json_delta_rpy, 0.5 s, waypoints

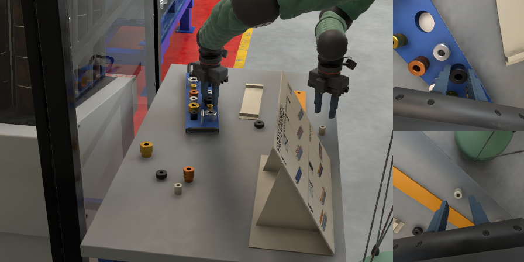R 389 29 76, -1 0 -100, -80 61 0, 40. L 743 -79 39, 0 0 -100, -80 60 0, 31. Base. Camera 564 1798 939, 10 -87 -47, -99 -12 1

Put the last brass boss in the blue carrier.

{"right": {"position": {"x": 0.0, "y": -0.1, "z": 0.0}}, "left": {"position": {"x": -0.3, "y": -0.2, "z": 15.5}, "rotation": {"roll": 0.1, "pitch": 0.0, "yaw": 0.0}, "grip": 0.38}}
